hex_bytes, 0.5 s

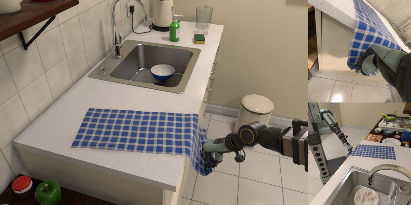R 210 744 610, 1 100 0, -84 1 55, 0, tips 13 36 125, 22 48 125, 6 51 125, -13 48 122. Camera 1564, 0 60 80, 100 0 0

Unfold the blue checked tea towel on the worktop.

81C81E8337E28057FDFFF800800800800800800800800800800800800
